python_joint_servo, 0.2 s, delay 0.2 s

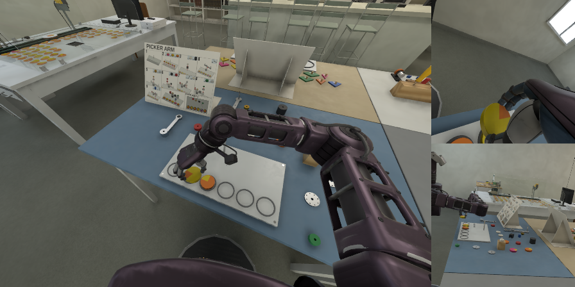R joints 80 16 -83 112 98 -64 -25, 316 121 112, 0 0 -100, -47 88 0, 44, tips 13 10 104, 20 67 105, 5 67 105, -9 35 47, -18 35 43. Torso joints 636. Base. Camera 126 12 512, 62 12 -78, 19 -98 0
arm.servo_j([1.398, 0.272, -1.446, 1.963, 1.708, -1.112, -0.435])
arm.gripper.move(0.044)
arm.move_thumb(0.013, 0.010, 0.104)
arm.move_index(0.020, 0.067, 0.105)
arm.move_middle(0.005, 0.067, 0.105)
arm.move_ring(-0.009, 0.035, 0.047)
arm.move_little(-0.018, 0.035, 0.043)
torso.move(0.636)
base.move(0.000, 0.000, 0.000)

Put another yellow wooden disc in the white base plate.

arm.servo_j([1.399, 0.269, -1.446, 1.960, 1.708, -1.112, -0.435])
arm.gripper.move(0.030)
arm.move_thumb(0.014, 0.029, 0.101)
arm.move_index(0.019, 0.057, 0.104)
arm.move_middle(0.005, 0.057, 0.103)
arm.move_ring(-0.009, 0.036, 0.047)
arm.move_little(-0.018, 0.034, 0.044)
base.move(0.012, -0.086, 0.070)
